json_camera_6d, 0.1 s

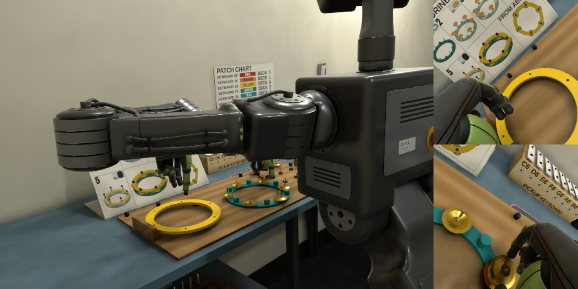R 168 123 1228, 8 97 23, -53 -15 84, 23, tips 17 20 107, 17 72 108, 7 43 67, -10 41 60, -21 41 54. L -95 107 908, 7 97 22, 51 15 -84, 37, tips 15 -21 124, 24 -73 125, 7 -73 125, -10 -40 66, -21 -39 60. Base. Camera 439, -7 -97 -22
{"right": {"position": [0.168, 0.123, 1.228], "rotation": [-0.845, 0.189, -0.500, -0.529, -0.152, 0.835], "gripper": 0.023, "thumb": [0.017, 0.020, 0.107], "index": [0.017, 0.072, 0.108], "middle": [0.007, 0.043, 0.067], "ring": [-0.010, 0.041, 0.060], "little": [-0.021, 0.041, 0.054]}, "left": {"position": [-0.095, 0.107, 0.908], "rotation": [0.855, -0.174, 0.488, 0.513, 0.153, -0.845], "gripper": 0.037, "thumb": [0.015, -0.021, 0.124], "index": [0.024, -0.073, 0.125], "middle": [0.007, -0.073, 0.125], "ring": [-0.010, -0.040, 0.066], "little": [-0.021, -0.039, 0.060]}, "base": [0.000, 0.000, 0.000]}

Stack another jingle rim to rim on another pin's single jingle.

{"right": {"position": [0.169, 0.131, 1.229], "rotation": [-0.845, 0.189, -0.501, -0.529, -0.152, 0.835], "gripper": 0.008, "thumb": [0.017, 0.024, 0.106], "index": [0.018, 0.068, 0.107], "middle": [0.007, 0.043, 0.067], "ring": [-0.010, 0.041, 0.060], "little": [-0.021, 0.041, 0.054]}, "left": {"position": [-0.095, 0.107, 0.908], "rotation": [0.855, -0.174, 0.488, 0.513, 0.153, -0.845], "gripper": 0.038, "thumb": [0.015, -0.020, 0.124], "index": [0.023, -0.073, 0.125], "middle": [0.007, -0.073, 0.125], "ring": [-0.010, -0.040, 0.066], "little": [-0.021, -0.039, 0.060]}, "base": [0.000, 0.000, 0.000]}
